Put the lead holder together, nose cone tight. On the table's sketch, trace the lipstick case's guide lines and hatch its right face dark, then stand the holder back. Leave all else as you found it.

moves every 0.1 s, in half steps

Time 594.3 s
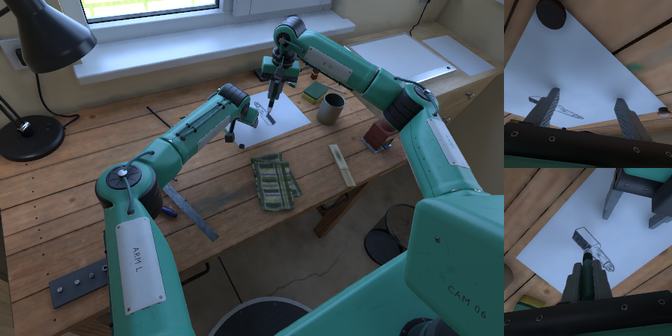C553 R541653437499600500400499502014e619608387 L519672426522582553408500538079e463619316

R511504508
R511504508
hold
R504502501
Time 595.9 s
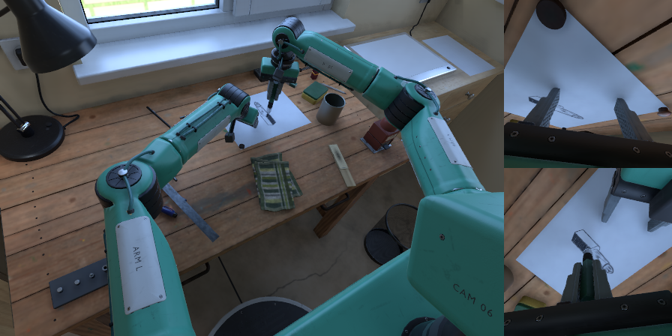C553 R540653436500600500400500502014e619607387 L519672426522582553408500538079e463619316

R513502508
R513504508
R513504508
R513502508
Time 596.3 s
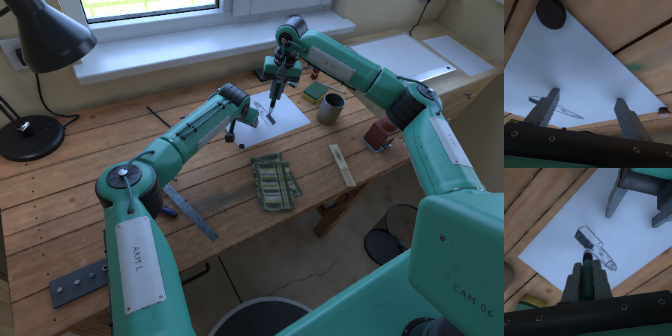C553 R542653437499600500400499502014e620607387 L519672426522582553408500538079e463619316

hold
hold
R502496498
R499490496
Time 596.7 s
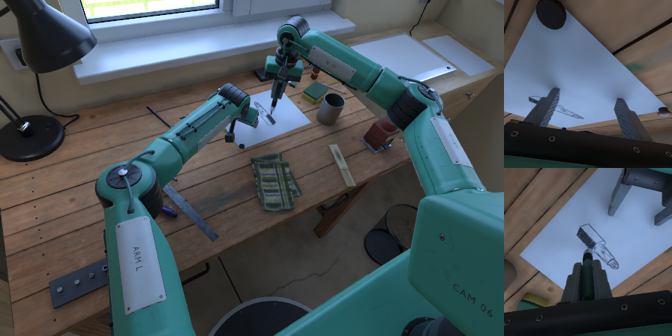C553 R543653438500600500400500502014e621607387 L519672426522582553408500538079e463619316

R488490488
R477492480
R480498483
R489502490
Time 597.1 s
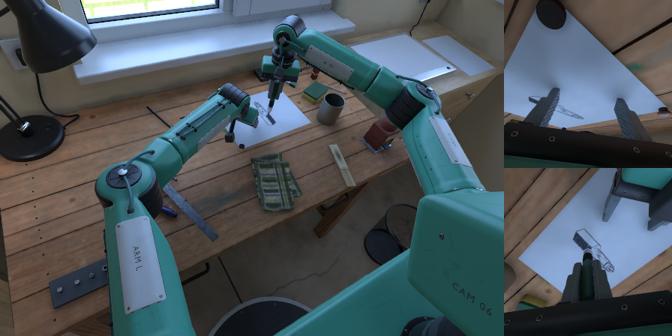C553 R540652435500600500400500502014e619606387 L519672426522582553408500538079e463619316

R497506495
R498508498
R500506498
R502502500
